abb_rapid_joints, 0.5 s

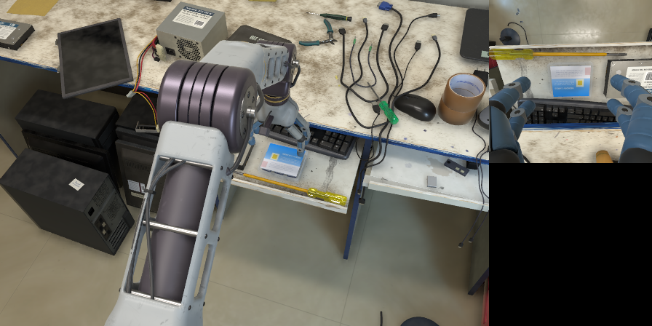R joints -4 58 71 0 51 -86, 988 51 139, 0 0 -100, 0 100 0, 104, tips 18 -60 147, 18 60 146, -18 60 147, -18 -60 147. Torso joints 383. Camera 314 -191 1038, 53 27 -81, 34 -94 -9
MoveAbsJ [-4.2,58.3,71.0,0.0,50.8,-85.8], vmax, fine, tool0;
g_MoveTo 104.0;
Set_thumb [18.4,-59.8,147.0];
Set_index [18.4,60.2,146.4];
Set_middle [-18.4,60.1,146.5];
Set_ring [-18.4,-60.0,146.9];
Set_torso [383.0];

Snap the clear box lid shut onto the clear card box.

Stop;
